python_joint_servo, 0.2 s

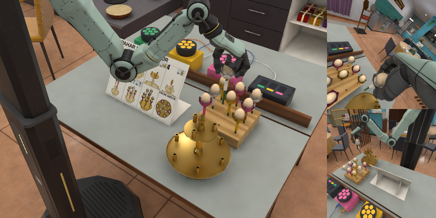R joints 50 26 113 -3 -102 4, 467 -446 404, 0 0 -100, 57 -82 0, 49, tips 19 21 149, 30 89 150, 8 88 150, -13 51 67. Torso joints 837. Base. Camera -371 -978 1060, 52 54 -66, 72 -69 0
arm.servo_j([0.869, 0.451, 1.969, -0.060, -1.775, 0.065])
arm.gripper.move(0.049)
arm.move_thumb(0.019, 0.021, 0.149)
arm.move_index(0.030, 0.089, 0.150)
arm.move_middle(0.008, 0.088, 0.150)
arm.move_ring(-0.013, 0.051, 0.067)
torso.move(0.837)
base.move(0.000, 0.000, 0.000)

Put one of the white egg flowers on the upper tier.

arm.servo_j([0.928, 0.457, 1.986, -0.035, -1.796, 0.036])
arm.gripper.move(0.034)
arm.move_thumb(0.021, 0.036, 0.147)
arm.move_index(0.030, 0.081, 0.149)
arm.move_middle(0.008, 0.080, 0.148)
